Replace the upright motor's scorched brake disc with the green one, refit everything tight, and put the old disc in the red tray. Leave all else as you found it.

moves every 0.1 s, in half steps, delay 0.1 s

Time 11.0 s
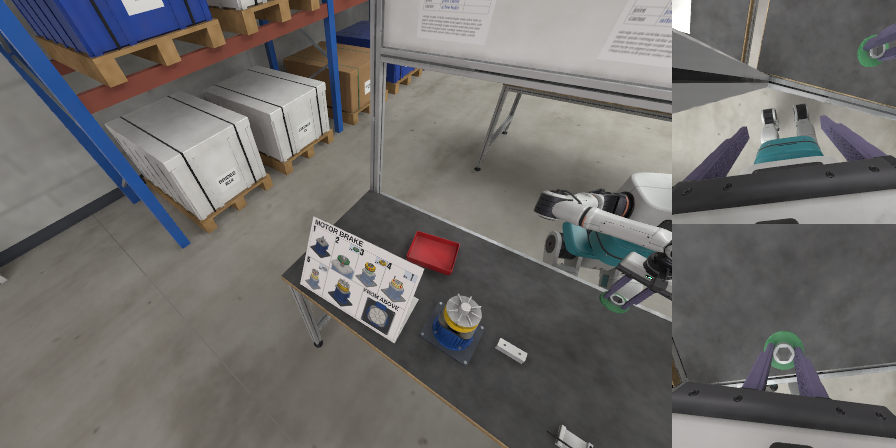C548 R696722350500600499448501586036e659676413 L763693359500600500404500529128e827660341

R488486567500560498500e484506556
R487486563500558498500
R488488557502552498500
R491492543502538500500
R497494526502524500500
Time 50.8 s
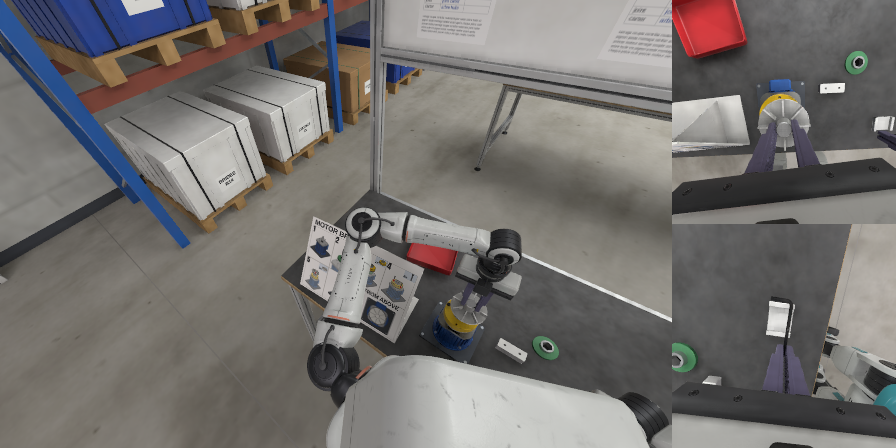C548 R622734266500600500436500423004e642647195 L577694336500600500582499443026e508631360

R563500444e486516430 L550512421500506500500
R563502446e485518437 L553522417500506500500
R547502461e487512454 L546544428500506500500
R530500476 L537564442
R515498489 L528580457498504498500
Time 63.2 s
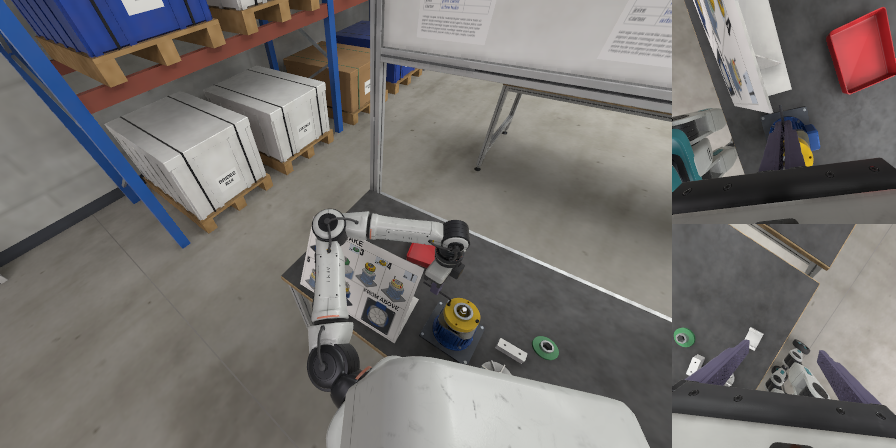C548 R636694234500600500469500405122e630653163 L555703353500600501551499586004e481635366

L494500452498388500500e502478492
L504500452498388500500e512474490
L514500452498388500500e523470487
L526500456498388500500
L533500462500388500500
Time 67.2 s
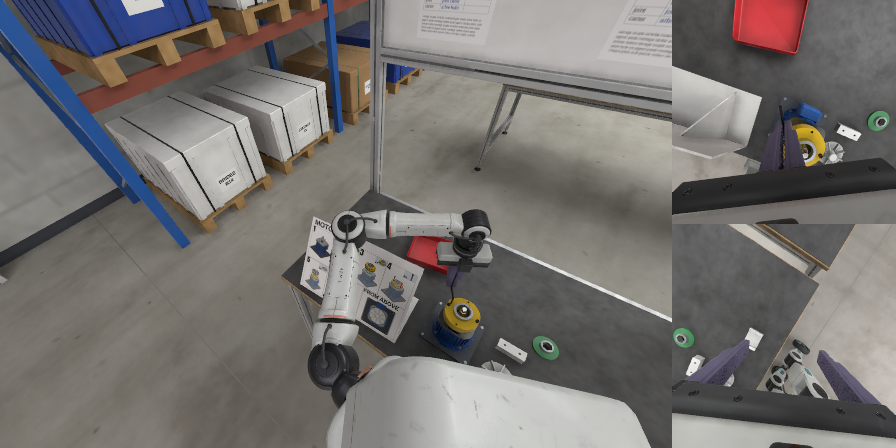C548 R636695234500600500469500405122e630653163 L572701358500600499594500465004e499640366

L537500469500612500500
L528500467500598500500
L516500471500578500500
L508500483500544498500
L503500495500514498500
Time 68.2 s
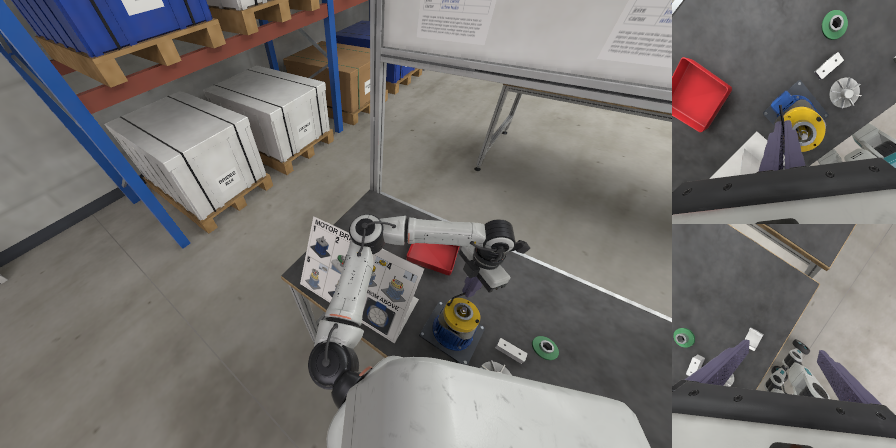C548 R636695234500600500469500405122e630653163 L579701350500600500527500404004e506642365

L498506500
L500510500
L500510500
L500506500
hold
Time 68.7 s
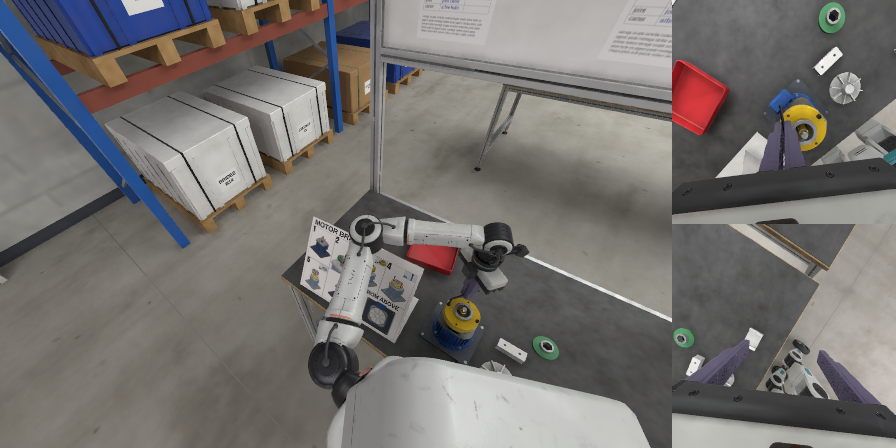C548 R636695234500600500469500405122e630653163 L579703350499600500525500403004e506642365

hold
L498500510500478498500
L492500519500452498500
L484500529500424500500
L474500533500402500500
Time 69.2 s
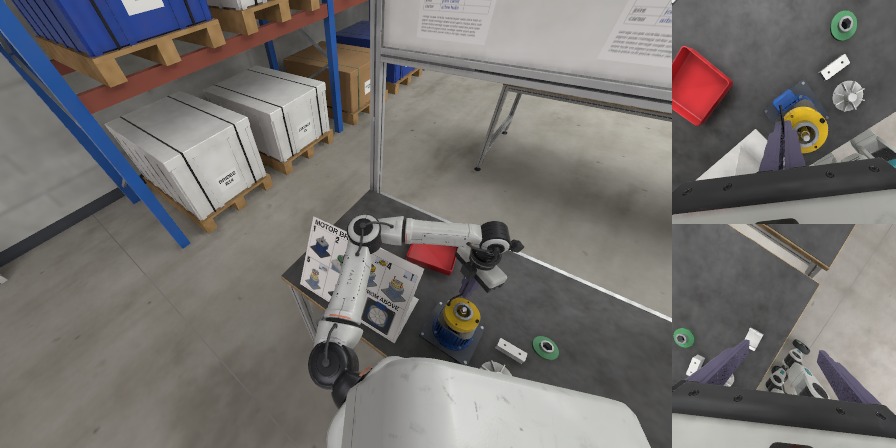C548 R636695234500600500469500405122e630653163 L578703352500600500542500409004e504642365

L465500529500392500500e462488506
L458500524502390502500e462484504
L454500513502388502500e456488505
L454500504500388502500e454492504
L455500492498390502500e461492502
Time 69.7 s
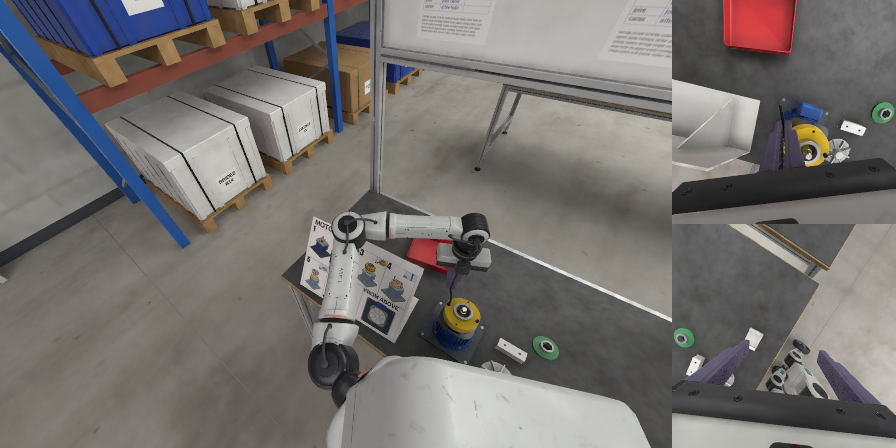C548 R636694234500600500469500405122e630653163 L567703359501600500600499498004e490640368

L456500485500390502500e461490500
L461500473500388502500e464488498
L468500467498388502500e474486497
L478500460498388502500
L485500454500388500500
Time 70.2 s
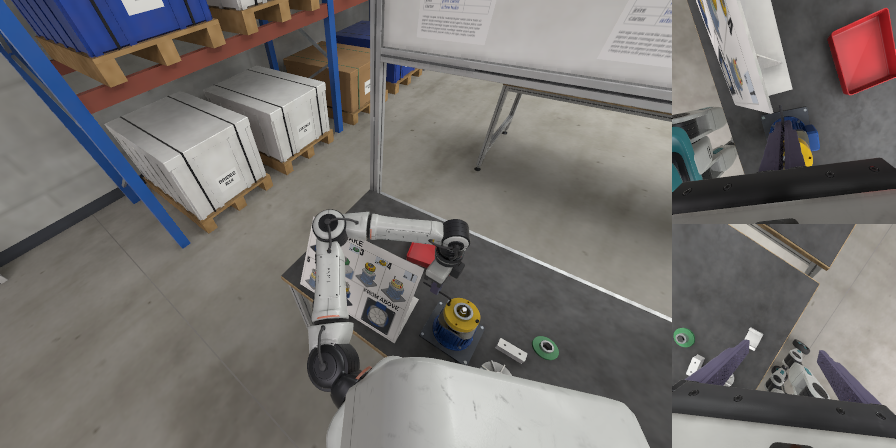C548 R636694234500600500469500405122e630653163 L556703353500600500551500586004e482636367

L496500452500390500500
L506500452498390500500e512474490
L518500455498388498500e521468486
L527500459500388498500e532468484
L536500467500388498500e538470484
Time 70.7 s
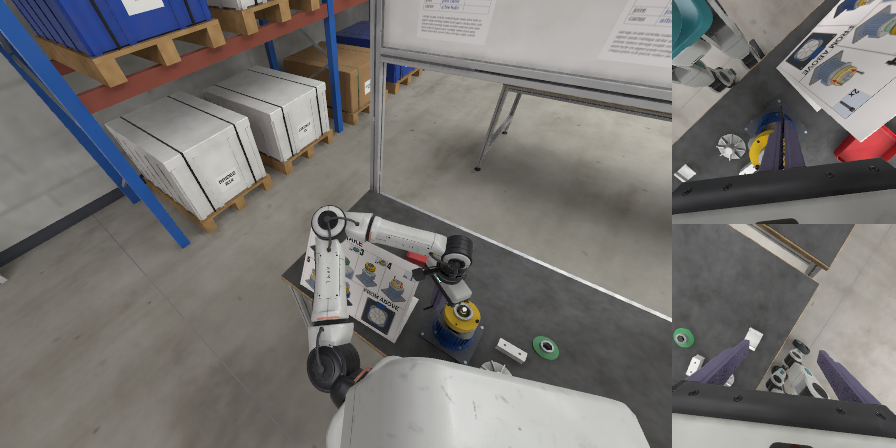C548 R636695233500600500469500405122e630653163 L555703340499600500449499586004e486629364

L542500474500388498500e543470481
L547500483500388498500e543470479
L549500492502388498500e544472477
L551500503502390498500e542474476
L549500510502392498500e538476475
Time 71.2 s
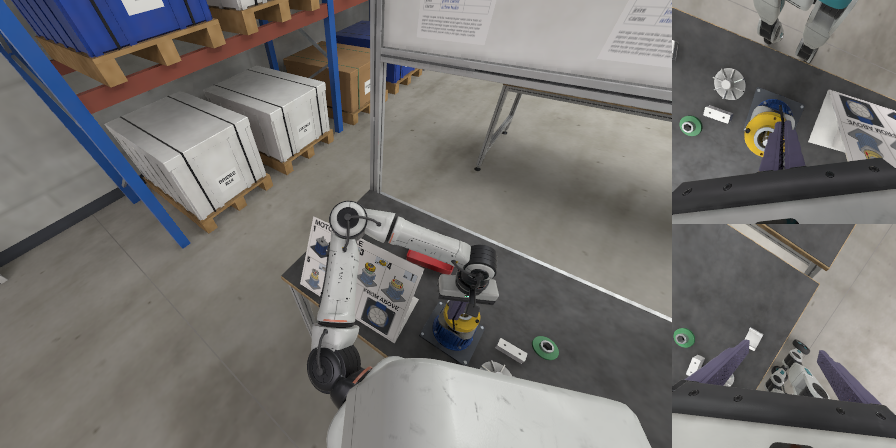C548 R636695233500600500469500405122e630653163 L567703334499600499400499497004e498621358

L541500517502404498500
L531500519502426498500
L512500511502470498500
L498498500502508498500
L496492499502514500500
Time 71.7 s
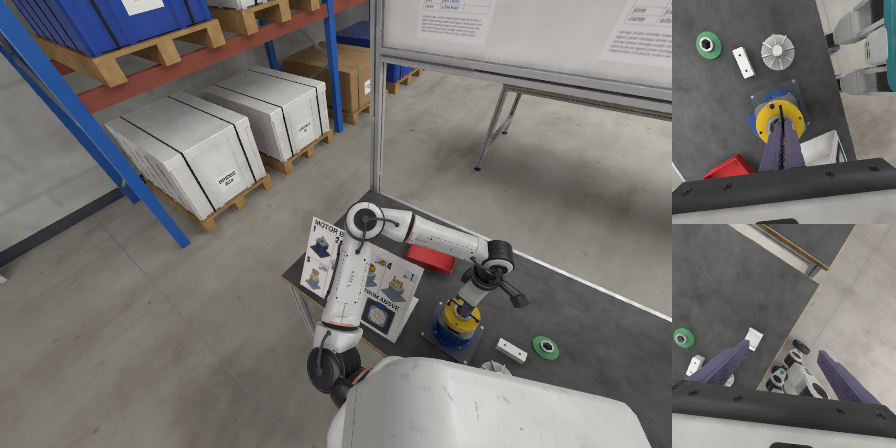C548 R636695234500600500469500405122e630653163 L574703336500600499420499440004e503619355

L498486500502510500500
L495488497500520500500
L485492493500538500500
L473496490500566500500
L461500492500594500500
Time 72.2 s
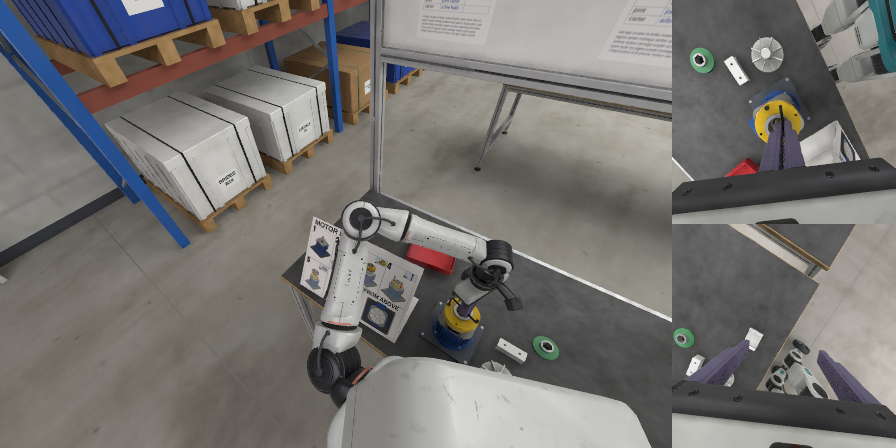C548 R636695234500600500469500405122e630653163 L571700335500600500407500463004e499619357

L455500499500608500500
L454500506500612502500e459524522
L457500517500614502500e459526520
L462502527500614502500e457532521
L468502534500614500500e461534520
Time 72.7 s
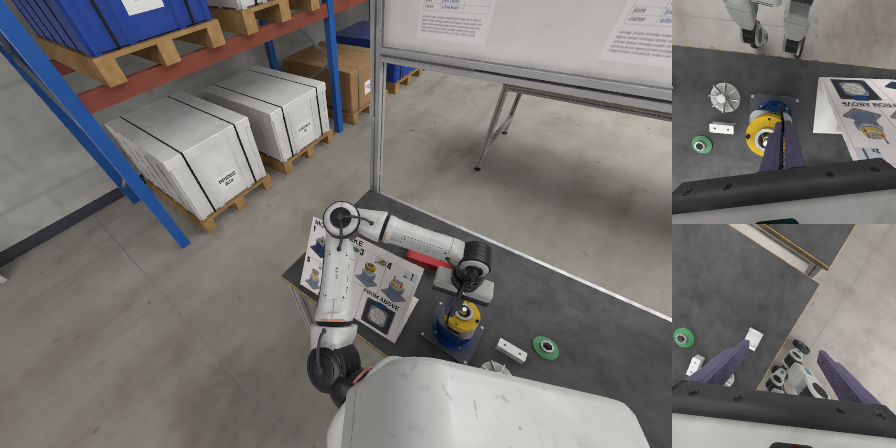C548 R636695234500600500469500405122e630653163 L559700337500600500421500562004e488627363

L475500540500614500500e466532517
L486500544500614500500e477530513
L496500546500614502500e488524510
L506500548500614500500e498522508
L517500547500614500500e509522508
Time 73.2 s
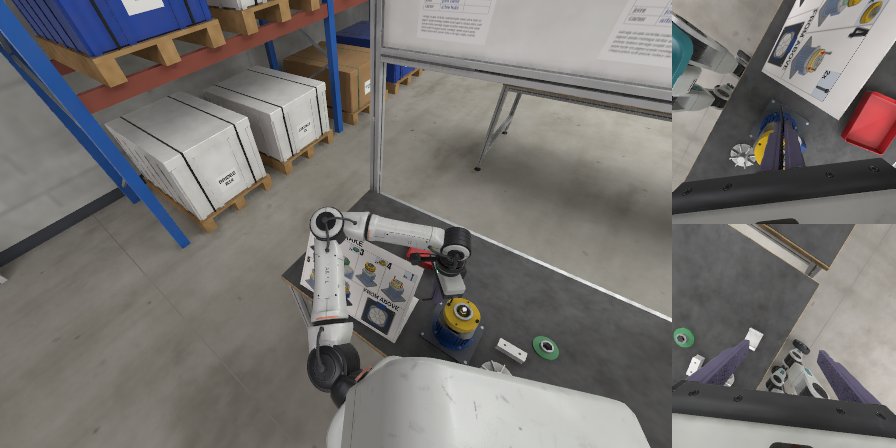C548 R636695234500600500469500405122e630653163 L555700349500600499518501598004e482635366

L526502540500616500500e521518507
L534502534500616500500e530516504
L542500525502614498500e536512502
L545500518500614498500e541508499
L547500508500616498500e548506496
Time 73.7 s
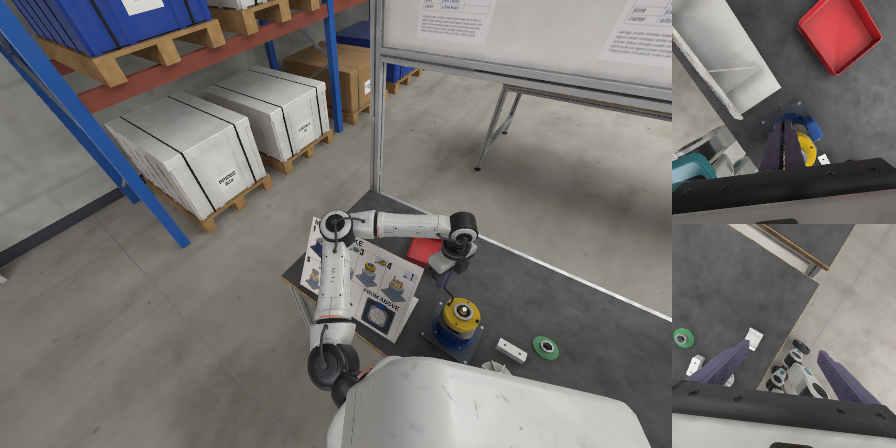C548 R636694234500600500469500405122e630653163 L564700358500600499596501529004e491639367

L547502498500616498500
L546500485500614498500
L544500477500614500500
L538500467502614498500
L529500461500612498500e530504492
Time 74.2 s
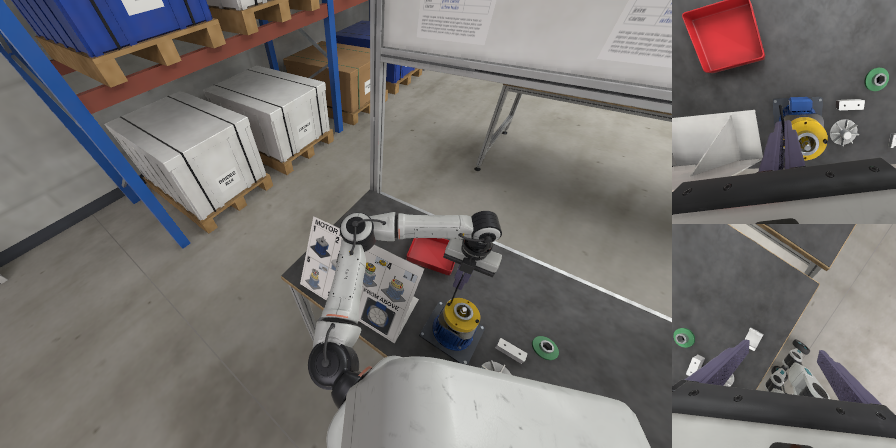C548 R636694234500600500469500405122e630653163 L576701355499600499570500428004e504642366

L518502463500598500500e522500492
L511500470500578500500
L504500482500544500500
L501500494500514500500
hold
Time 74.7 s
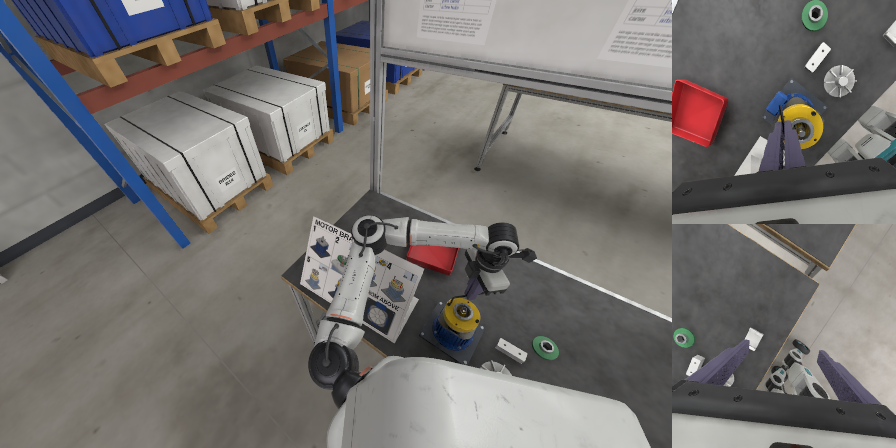C548 R636695234500600500469500405122e630653163 L580701348500600500508500400004e508643364

hold
L495500497498504500500
L491502496498508500500
L495504497500506498500
L498506500
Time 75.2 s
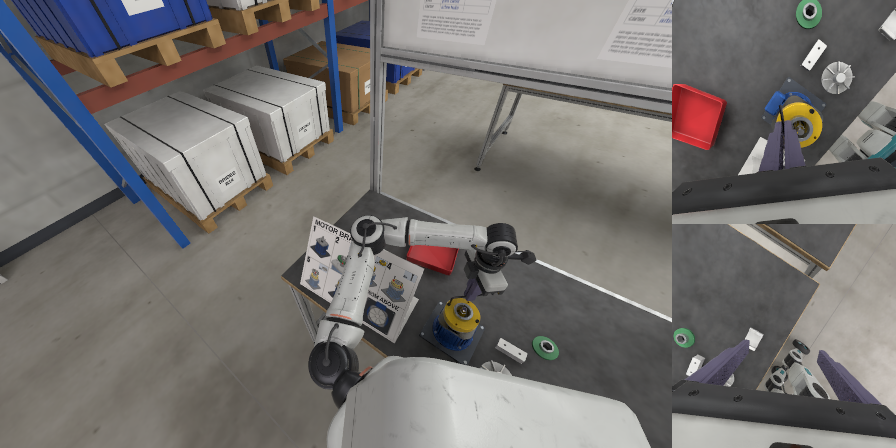C548 R636694234500600500469500405122e630653163 L579701347500600499504499400004e506643365

L500508500
L500510500
hold
hold
hold
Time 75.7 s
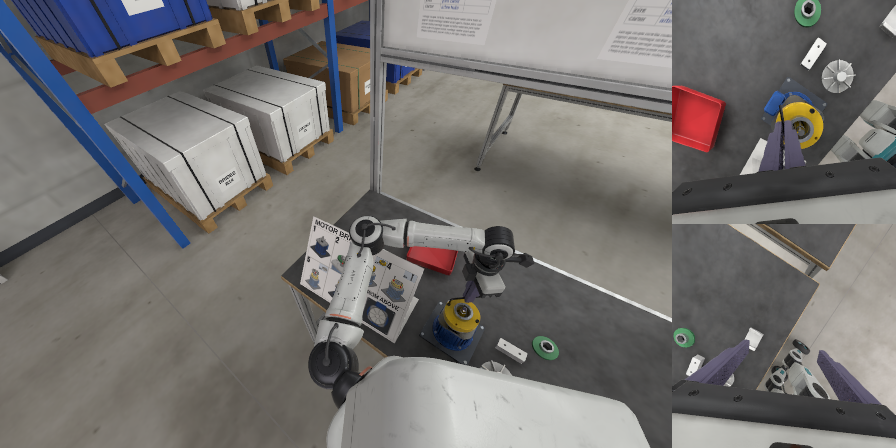C548 R636695234500600500469500405122e630653163 L579703347500600500504500400004e506644365

L498500510500478500500
L496500520500452500500
L489500530498422502500
L481500539500400502500e474490505
L472500537500392502500e468488505
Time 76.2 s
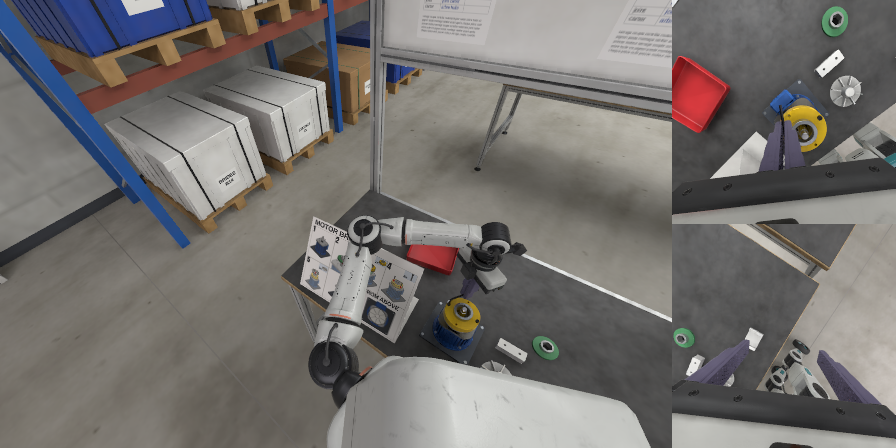C548 R636695234500600500469500405122e630653163 L577703352500600499547499412004e503643366

L465500531502390500500e461492508
L459500522500388500500e458492507
L454500513500388502500
L453500502499390504500
L453500492500390502500
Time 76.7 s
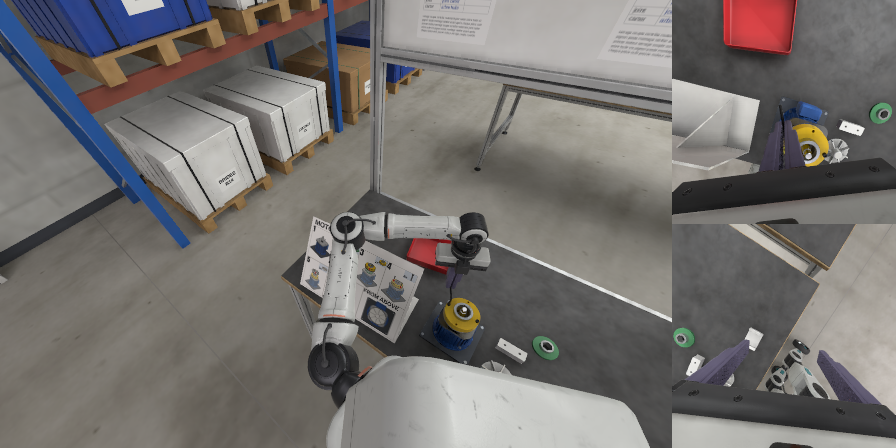C548 R636695234500600500469500405122e630653163 L567703359501600500600499498004e490641368

L457500483498388502500e459488499
L461500473498388502500e468486497
L469500465498388502500e474486497
L476500460498388502500e480484496
L485500454498388500500e493482494
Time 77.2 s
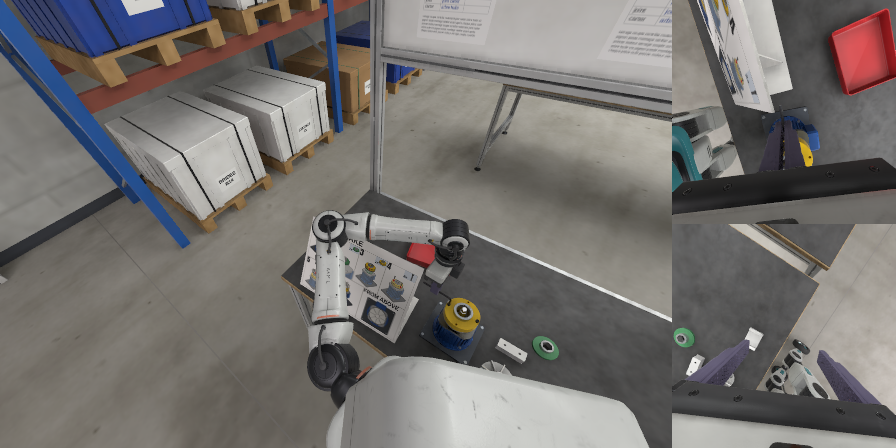C548 R636694234500600500469500405122e630653163 L555703353500600500550500587004e481637367

L494500452498388500500e504480493
L506500452498390500500e516476491
L516500454498390500500e525474489
L525500458498388500500e534472487
L534500464498388500500e540472484
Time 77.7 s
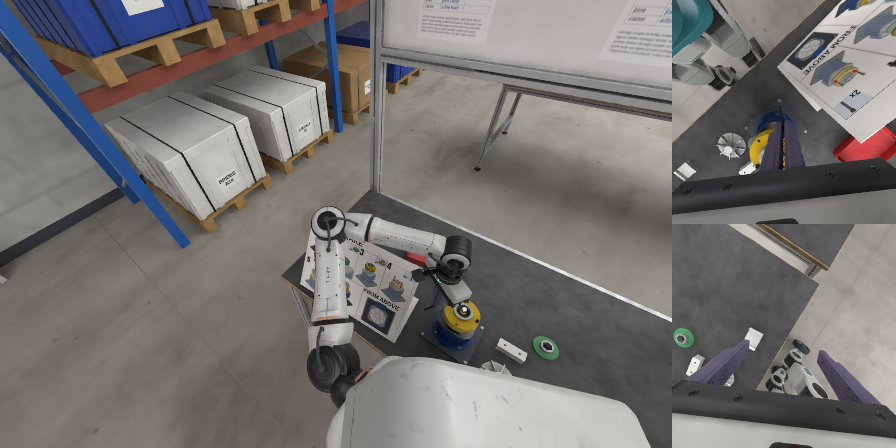C548 R636695234500600500469500405122e630653163 L555703341500600500458500591004e484632365

L540500474498388500500e543470483
L545500481500388498500
L547500492500388498500
L549500500500388498500
L548500512500388500500
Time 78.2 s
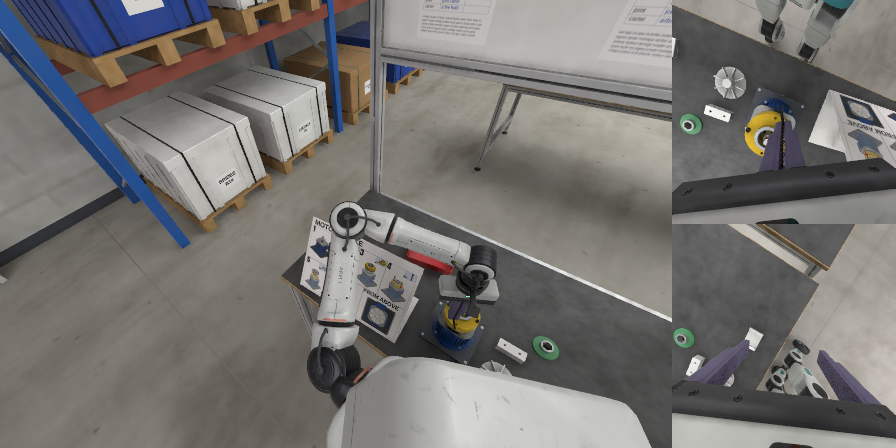C548 R636695234500600500469500405122e630653163 L567702334500600499400500495004e498623359

L545500520502392500500e534476477
L534500524502404498500e523478478
L524500522502426498500
L510500510502470498500
L498498498502508498500
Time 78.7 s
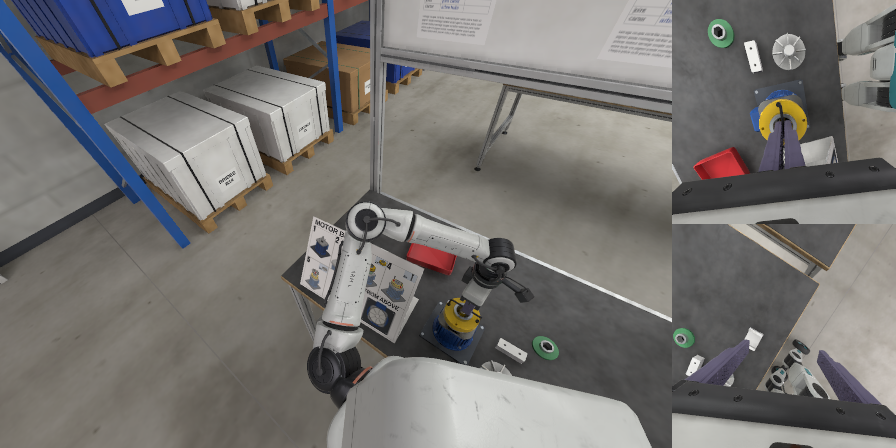C548 R636695234500600500469500405122e630653163 L576703339500600499437499422004e505619355

L497492495500514498500
L497486497498510500500
L495488495500520502500
L488492489500538500500
L475496484500566500500
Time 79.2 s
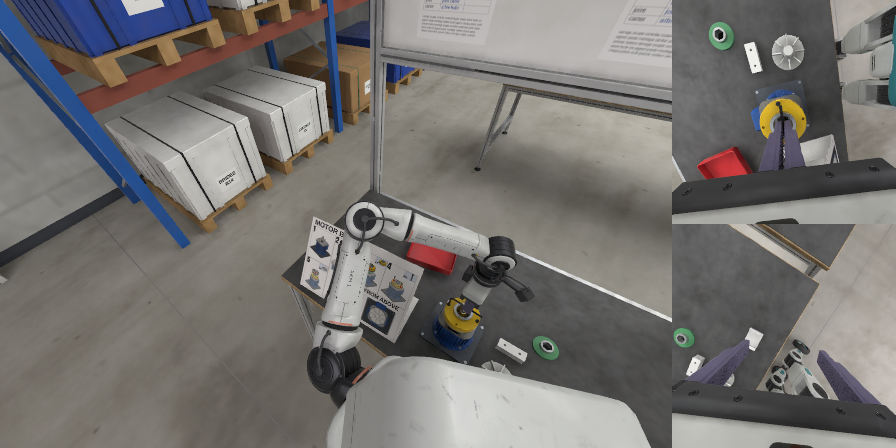C548 R636694234500600500469500405122e630653163 L575700338500600500428500431004e503619355

L463500482500594500500
L458500487500608500500
L454500496500612500500
L454502506500614500500e457524521
L455502517500614500500e455524519
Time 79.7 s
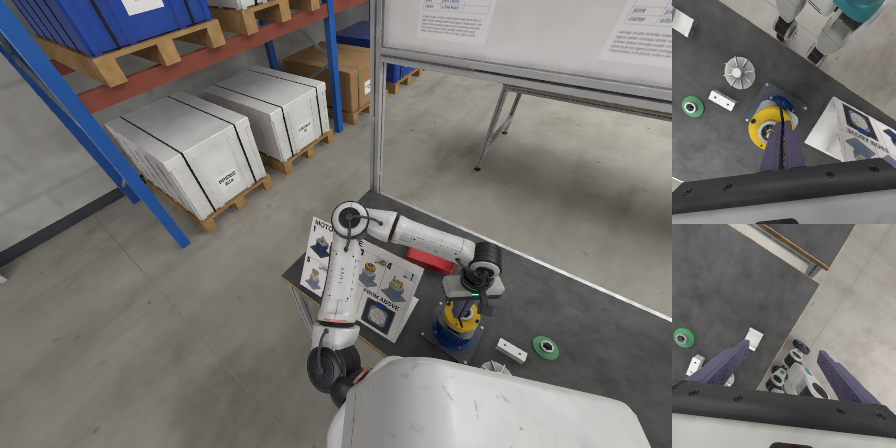C548 R636695234500600500469500405122e630653163 L564700334501600500402501521004e492625362

L460500526500614500500e457530519
L466500534500614500500e461534518
L475502542500614500500e470532514
L484502546502614500500e477528511
L496500548502614500500e488526510
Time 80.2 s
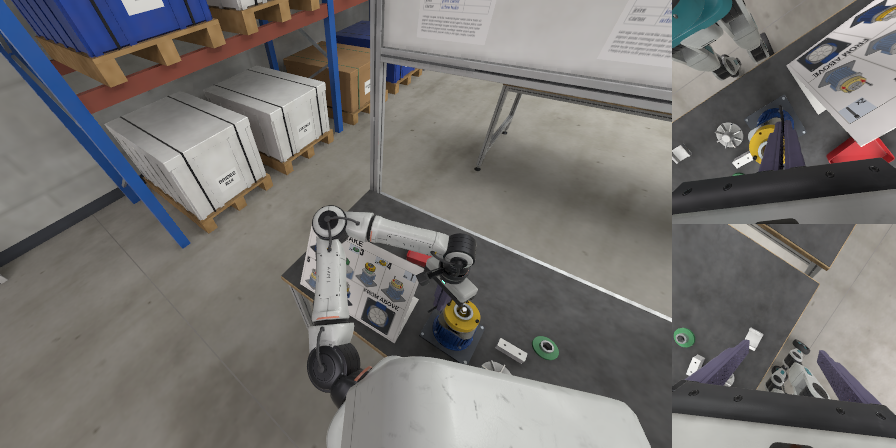C548 R636694234500600500469500405122e630653163 L555700343501600499474501596004e482634366

L506500548500614500500e498522508
L517502547500614500500e509520506
L526500540502616498500e520516504
L534500534502616498500e530512502
L541500527500614500500e536510502
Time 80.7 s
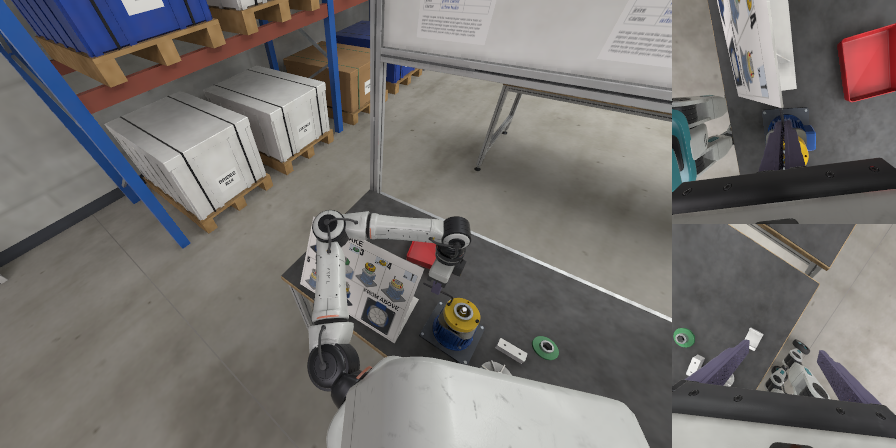C548 R636695234500600500469500405122e630653163 L559700356500600499574500568004e485639368

L545502518500614500500e545510499
L549500509502614498500e546510497
L548500496502614498500e546508496
L546500487500616498500e546506494
L543500479500616498500e541506492
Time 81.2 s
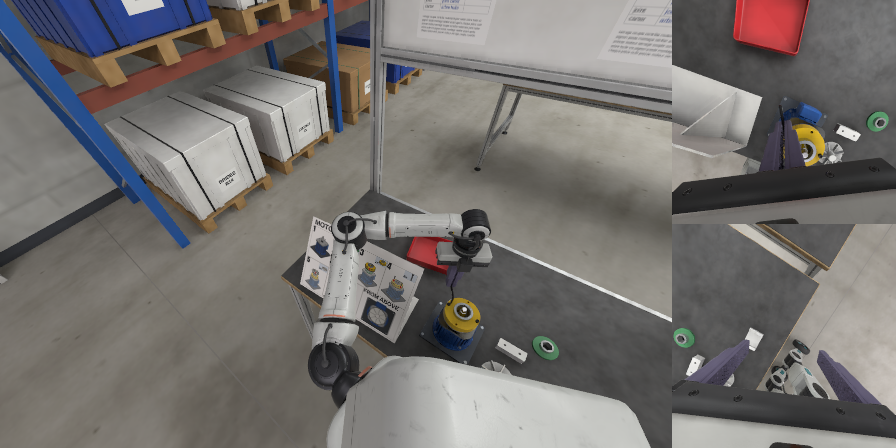C548 R636694234500600500469500405122e630653163 L571700358500600499594500466004e499642367

L537500469500612498500
L528500467500598500500
L518500471500578500500
L507500485500544498500
L501500494
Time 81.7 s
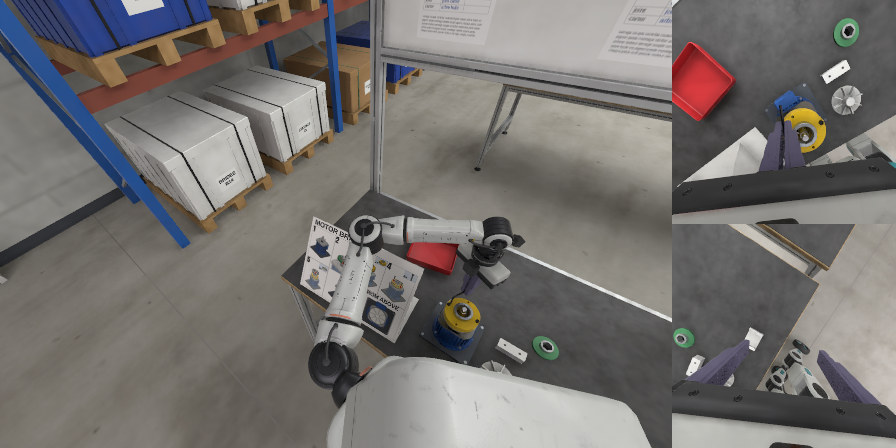C548 R636695234500600500469500405122e630653163 L579700351500600500532500405004e506643365

L500500500500502500500
hold
hold
L495502497500504500500
L493504494500508500500
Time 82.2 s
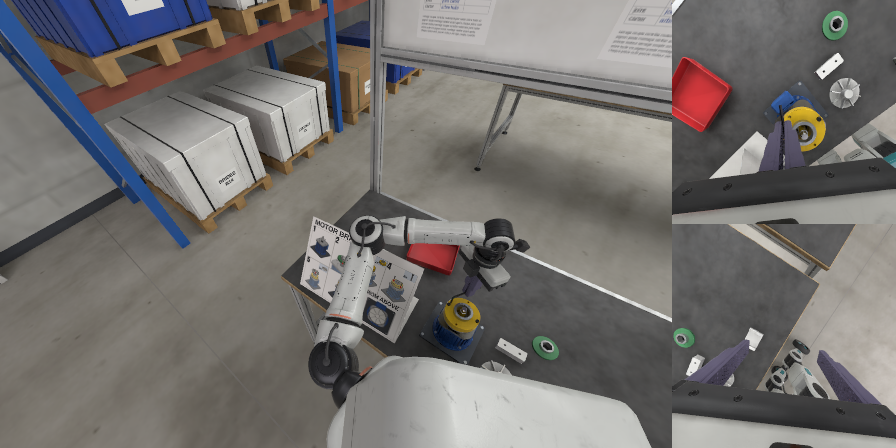C548 R636695234500600500469500405122e630653163 L579700350500600500530500404004e506644365

L495506497
L498506500
L500508500
L500508500
L500506500
